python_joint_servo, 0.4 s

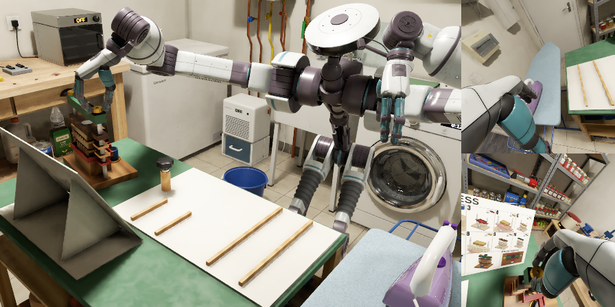R joints 142 64 -79 93 62 -105 71, 777 -515 265, 0 2 -100, 62 -78 -1, 22, tips 20 37 153, 34 79 154, 9 78 154. L joints 152 65 -71 136 91 -112 86, 514 251 286, 0 0 -100, -94 -34 0, 119, tips 21 14 152, 30 -130 154, 6 -130 154. Torso joints 281. Camera 1583 394 684, -78 -44 -44, -50 87 3
right.servo_j([2.481, 1.113, -1.387, 1.629, 1.079, -1.837, 1.241])
right.gripper.move(0.022)
right.move_thumb(0.020, 0.037, 0.153)
right.move_index(0.034, 0.079, 0.154)
right.move_middle(0.009, 0.078, 0.154)
left.servo_j([2.649, 1.134, -1.231, 2.378, 1.589, -1.947, 1.502])
left.gripper.move(0.119)
left.move_thumb(0.021, 0.014, 0.152)
left.move_index(0.030, -0.130, 0.154)
left.move_middle(0.006, -0.130, 0.154)
torso.move(0.281)

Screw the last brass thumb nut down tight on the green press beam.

right.servo_j([2.488, 1.073, -1.408, 1.606, 1.041, -1.928, 1.357])
right.gripper.move(0.024)
right.move_thumb(0.020, 0.035, 0.153)
right.move_index(0.034, 0.080, 0.154)
right.move_middle(0.009, 0.079, 0.154)
left.servo_j([2.648, 1.136, -1.231, 2.378, 1.587, -1.944, 1.501])
